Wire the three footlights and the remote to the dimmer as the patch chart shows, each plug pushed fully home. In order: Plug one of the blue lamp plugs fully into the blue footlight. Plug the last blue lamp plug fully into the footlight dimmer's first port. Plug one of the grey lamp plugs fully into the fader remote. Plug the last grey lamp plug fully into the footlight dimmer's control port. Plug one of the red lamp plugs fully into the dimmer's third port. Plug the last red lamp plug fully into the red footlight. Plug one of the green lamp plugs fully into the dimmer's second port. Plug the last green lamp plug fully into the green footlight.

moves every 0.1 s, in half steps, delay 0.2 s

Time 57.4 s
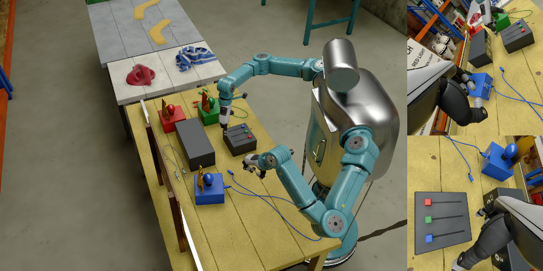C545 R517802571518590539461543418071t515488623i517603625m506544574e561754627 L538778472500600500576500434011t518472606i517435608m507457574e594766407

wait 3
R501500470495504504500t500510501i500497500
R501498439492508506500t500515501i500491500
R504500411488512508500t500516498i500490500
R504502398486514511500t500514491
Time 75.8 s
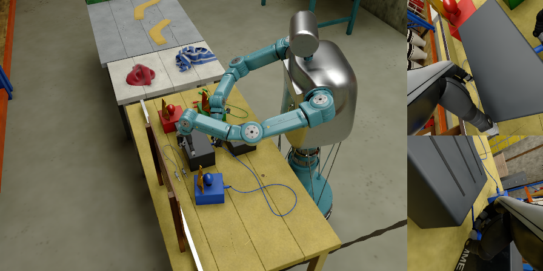C545 R498828560462592486534500406000t518535607i519557608m506543574e534775652 L465809535511593465561466428071t516512623i515396624m507457574e539760510

R489498496t499505498i500497498m500500499 L514502506
R486498498t500511495i502493494m500500497 L514502506500502500500
R484496499t500516492i503489491 L515502508i504499500
R481494498t499515493i503487491m500500497 L515502508
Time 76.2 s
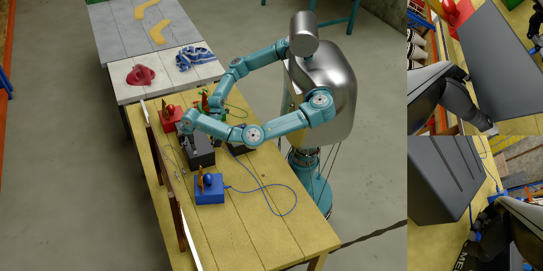C545 R496828559463592486534500406002t520532606i519554608m506543574e534775651 L468809536511593465562466429072t516512623i512394623m507457574e540762508

R479494497t498513494m500500497 L516504510i507501501
R475494499t498513494i503487492m500500497 L518508509
R475494499m500500497 L519508511i508503502
Li509504503
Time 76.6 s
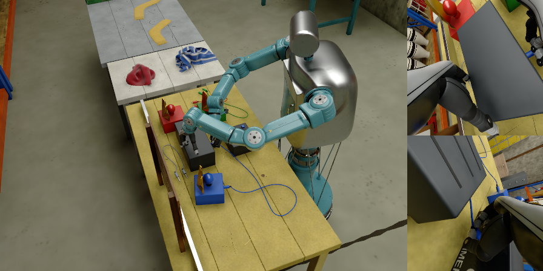C545 R495828559463592486534500406000t521535605i519555608m506544570e534774650 L469808536510593465563467430073t516512623i510392622m507457574e541763506

R479494502m500500497 Li510505503
Li511506504
L513508514i512507504
R481494503m500500497 L511508513i513508505
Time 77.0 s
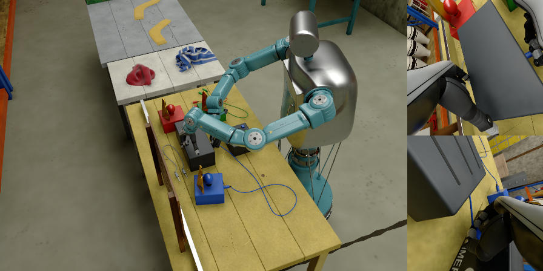C545 R495828559463592486534500406000t522535605i519556608m506544567e534774649 L470808536510593465565467431074t516512623i510391621m507457574e541764505

R487494502 L503508510i513510505
R494496501 L496508506i514510505
R499496503m500501499 L495508503i514509504
R505498502500500500500 L493510499
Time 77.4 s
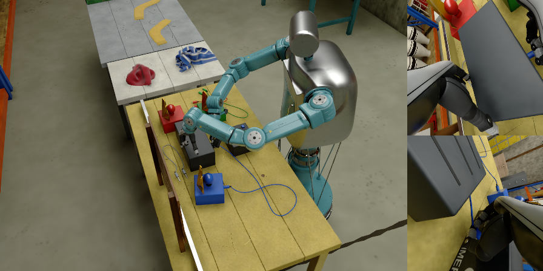C545 R495828559462592486534500406000t522535605i519556608m506544564e534774649 L468808536510593465564467431072t516512623i513394623m507457574e541764505

R510500502 L488510497
R514500502t499514493i503485491m500501500 L489510496i506502501
Li503500500
Rt501512494 L501502502i500499500
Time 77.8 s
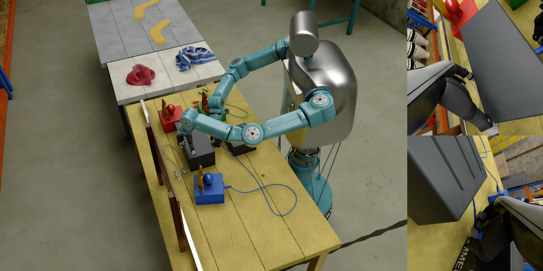C545 R496828559462592486534500406000t518537605i519553607m506544563e534775650 L465809535510593466562467429069t516512623i523400626m507457574e539761509

Li498498499
Rt501513494i502488493 Li498497499
Rt501512494i502489493 L499494498500500500500t499497501i494503500
R504498498t501506497i501496496m500499503 L494480492503492501500t500491501i494508499
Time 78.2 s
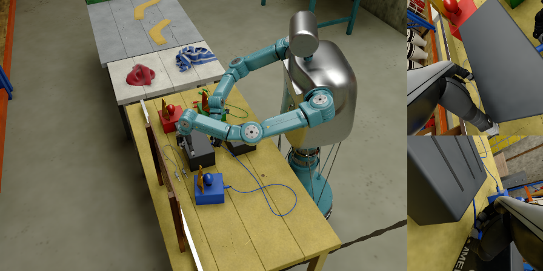C545 R496828559462592486533500406000t518538605i520552607m506545563e534775651 L465809535511593465561466429069t516512623i523399626m507457574e539760511

R501498497t500497500i499507499m500498507 L489472486505482502500t500489501i495510499
R498498496t500492501i498513500m500500508 L493482481508472503500t500489501i497507499
R498492496t500491501i498513501m500500506 L499496480511466504500t500490498i499508491
R500472500t499491502i498511501m500500502e489480505 L503500479511464504500t500489491i500511483e513512463
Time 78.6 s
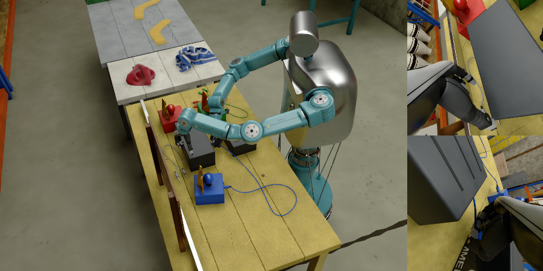C545 R496828559462592486534500406000t518537605i519556607m506544567e534775651 L463805533513594468568468434055t516503624i516409626m507457574e538759510

R501452515501504497500t499496501i499504501m500500502 L500500478509464505500t500488486i501511483
R508446547503514492500t500499500i500499500m500500503 L499500480508464507500t500490484i501509489
R514448578503522488500m500500503 L501502479510464506500t501490489i501510497
R516450592504526485500 L503500479510464506500t501488494i501510499
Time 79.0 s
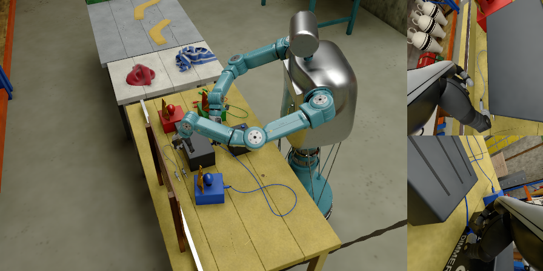C545 R496821561463592488531500405013t517528607i517567608m506544572e533771652 L463805529517596480584475452034t516488615i516422609m507457574e541761503

R517454594505528482500 L501500479508464507500t501490498i501511500
R517458594503530483500 L501500479506464508500t501489499i501505500
R518456596503530483500 L503500479506464508500i501504500
R521456599502528481500e532468584 L503498479506464508500i500502500
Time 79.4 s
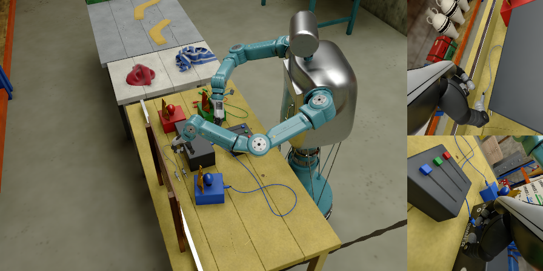C545 R500810581472596496512500401011t518528606i517565608m506544574e535766670 L463805525516598490595482475016t517476607i517434608m507457574e544765497

R522456600500528482500e541466584 L503498479506464508500t500503500
R521454603497530481500e549466583 L501500479506466508500t500501499i501506498m500500499
R521452603497530481500 L501500479505464511500t500501500i500501500m499500500
R521454603497530481500 L501502479505464511500t500499499i500502499
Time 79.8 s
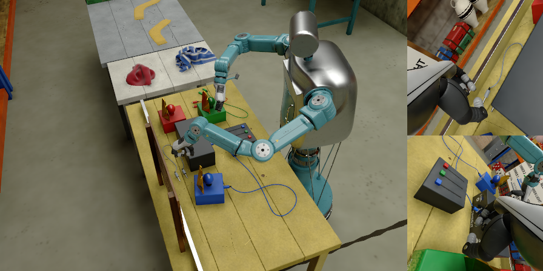C545 R505801602484599501490500400011t518528606i517565608m506544574e542760688 L463805521511599499599489501010t517472606i518437608m507457574e548768493

R518456596497528484500 L501502479503464510500t500494498i500504498m500500498
R516464579497522486500 L501506479503466510500t500498500i500498500m500500501
R512476556499514489500 L502516481503470510500t500500501
R504488527499508494500 L501542488501478506500t500501502i499496502
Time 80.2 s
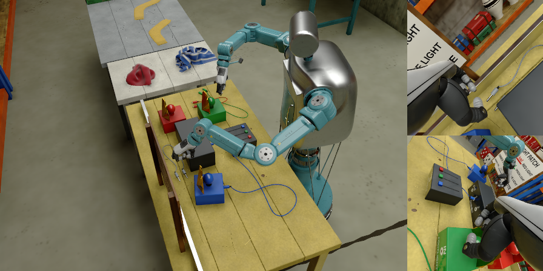C545 R510791623495600501469499405011t518528606i517565608m506544574e555753704 L463805517503600504596496528006t517469605i518441606m506457573e551771490

L500562496499488503500t500500501e511520504
L498568501
R500502500 L500562500
L501556502
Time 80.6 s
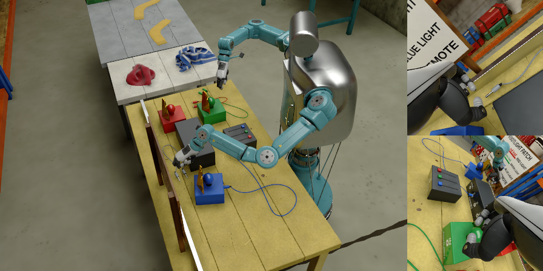C545 R511789628499600500464500407011t518528606i517565608m506544574e560751708 L463815514498600505591500541008t517469607i518437608m506457575e553775490

L501546502
L500526500
L500508500
hold
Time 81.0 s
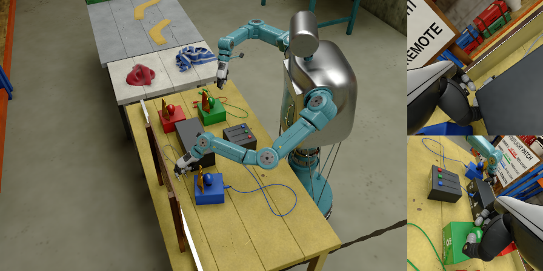C545 R511789629499600500465500407011t518528606i517565608m506544574e560751708 L463826515498600505591500541007t517469607i518437608m506457575e555780492

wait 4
L500498500
hold
hold
hold
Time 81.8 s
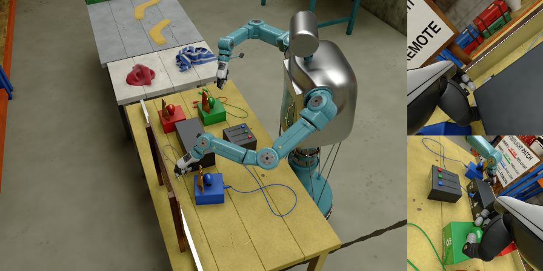C545 R511789629499600500465500406011t518528606i517565608m506544574e560751708 L463826515498600505591500541007t517469607i518437608m506457575e555780492

L500518500
L498536501500498500500
L501542502
L500538500
L502532499
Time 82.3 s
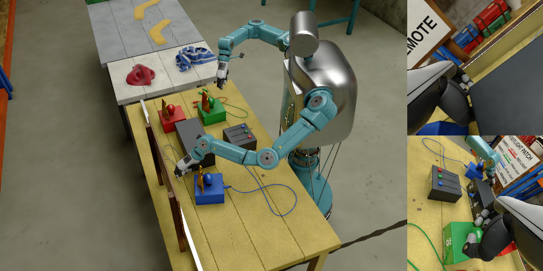C545 R511789628499600500465500406011t518528606i517565608m506544574e560751708 L463830515498600505591500541007t517469607i518437608m506457575e555781493

L500526500
L500514500
L500506500
R500500500
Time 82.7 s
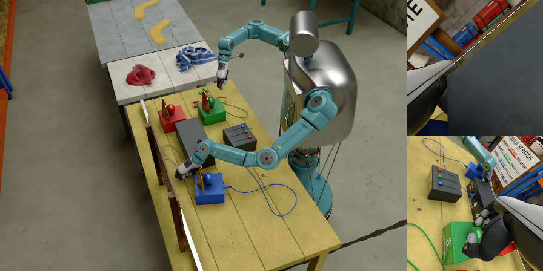C545 R511789628499600500465500406011t518528606i517565608m506544574e560751708 L463837515498600505591500541007t517469607i518437608m506457575e555783495

hold
Lt500497500i500503500
Lt500495500i500505500
hold
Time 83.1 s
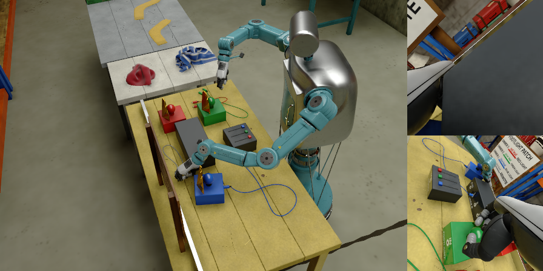C545 R512789629499600500465500406011t518528606i517565608m506544574e560751708 L463837515498600505591500541007t517469606i518437608m506457575e555784495

Li500505500
Li500505500
Lt500499500
Lt500499500i500504500
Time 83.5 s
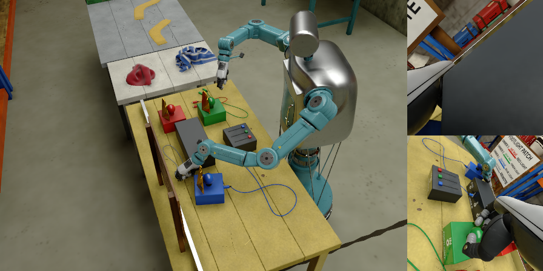C545 R512789629499600500465500406011t518528606i517565608m506544574e560751708 L463837515498600505591500541000t517464606i518441608m506457575e555784495

L505502497499496498500t500498500i500502500
L512500492499492498500t500500499m500500499
L514500489499490498500t501498498i501503498m500500497
L514500489497488499500t501495496i501506496
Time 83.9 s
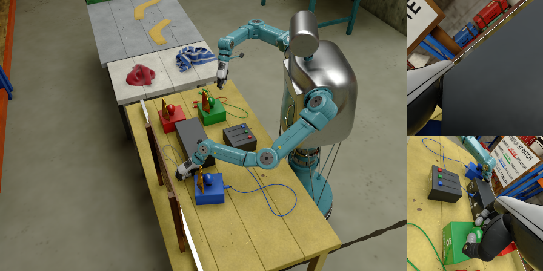C545 R512789629499600500465500406011t518528606i517565608m506544574e560751708 L463837515498600505591500542000t517464606i519444608m506457575e555784495

L513500489497488499500m500500497
L512500488497488499500t501494497i501506497m500500497
L510500488497488499500i501505498m500500497
L510500488499488498500m500500497
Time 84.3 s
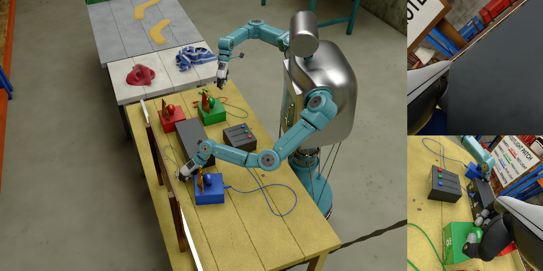C545 R512789629499600500465500406011t518528606i517565608m506544574e560751708 L466837512498600503587500550000t518463605i519446606m506457572e557785494

L511500490499490498500i501505498m500500497
L513500489497490499500
Li501506497m500500497
L502500499499498498500
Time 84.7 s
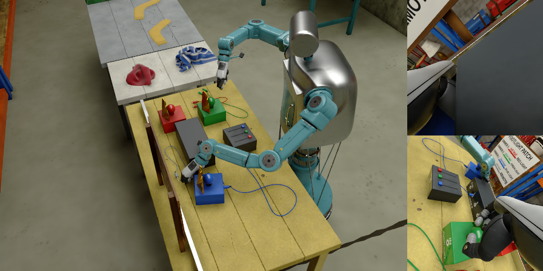C545 R511789629499600500465500406011t518528606i517565608m506544574e560751708 L468837510499600502582500557000t518463605i519446607m506457568e558785493

L500500500m500500497
hold
hold
Lm500499499
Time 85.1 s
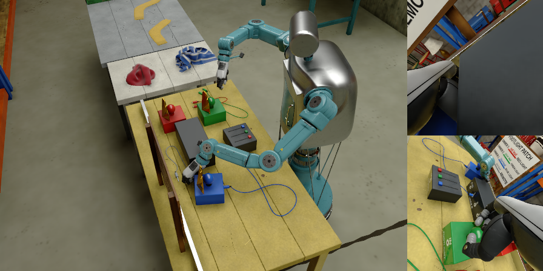C545 R511789629499600500465500406011t518528606i517565608m506544574e560751708 L469837509500600501580500559000t518463605i519447607m506457564e558785493

L499492498t500497499i500503499
L499474498t499500500i500501500m500500501
L498456501t500501500i500499500m500501501e495480485
L497442504501504502500t500502499i500498499
L497432504503508501500t501502500i500498499
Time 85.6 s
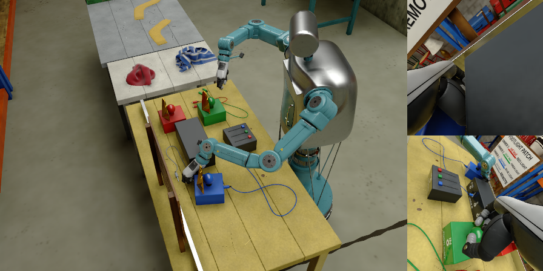C545 R511789629499600500465500406011t518528606i517565608m506544574e560751708 L469836509500600500580500559000t518463605i519446607m506456563e558785493

L497426504503510501500t500505501i499493500m500500502
L494428505503510501500t500508502i499490501m500500506
L494436505503510501500t500506502i499491501m500500506
L495454503502508499500t499504500m500500506
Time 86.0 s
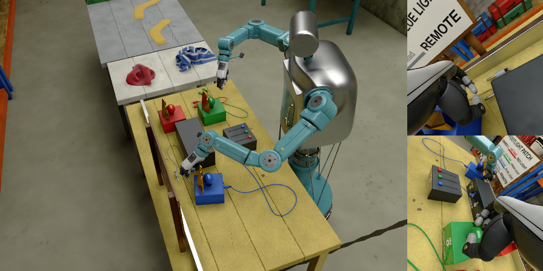C545 R512789628499600500465500406011t518528606i517565608m506544574e560751708 L469821509498600502583500555001t518466605i519443607m506457564e557780489

L498478501t500501500m500499505
hold
hold
L493514508502508504500m500500501
